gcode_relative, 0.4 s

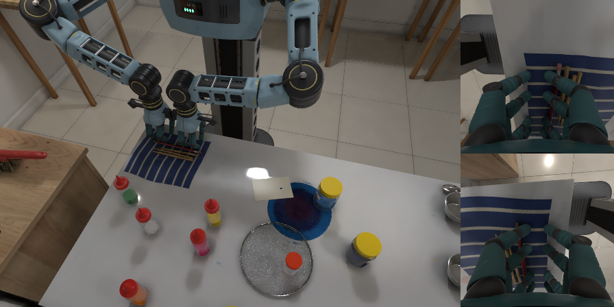R 347 -102 17, 0 0 -100, -100 5 0, 19, tips 19 -17 131, 19 18 131, -19 17 131, -19 -17 131. L 348 5 17, 0 0 -100, 100 0 0, 19, tips 19 18 131, 19 -17 131, -19 -17 131, -19 18 130. Base. Camera 867 312 735, -56 -20 -80, -29 96 -4

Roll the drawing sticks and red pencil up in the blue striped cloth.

T1 G91 G1 X0.2 Y0.3 Z-1.1 A0.0 B0.0 C0.0 S18.5
T2 G91 G1 X0.4 Y0.3 Z-1.4
